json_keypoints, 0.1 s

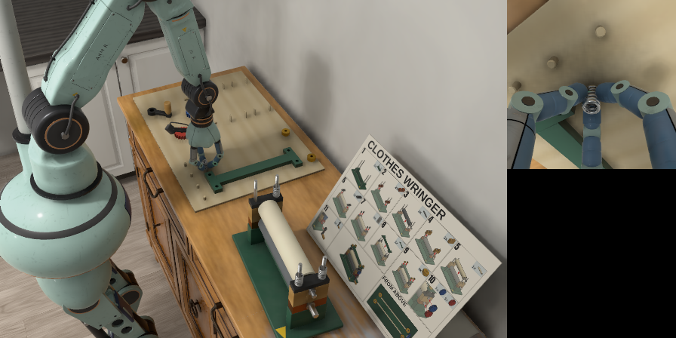R 350 37 30, 0 0 -100, 89 45 0, 10, tips 0 -13 146, 12 7 146, -11 7 145. Base. Camera -50 -1070 1061, 33 67 -67, 90 -44 1
{"arm": {"points": [350.3, 36.3, 150.3, 336.8, 29.6, 30.3, 363.9, 43.4, 30.3], "thumb": [0.0, -13.1, 146.1], "index": [11.5, 6.7, 145.7], "middle": [-11.1, 7.0, 145.3]}, "base": [0.0, 0.0, 0.000]}

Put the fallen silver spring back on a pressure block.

{"arm": {"points": [349.4, 32.3, 167.3, 340.5, 28.0, 47.3, 358.4, 36.9, 47.3], "thumb": [0.0, -2.9, 141.5], "index": [0.1, -0.8, 139.3], "middle": [-1.3, 0.1, 139.2]}}
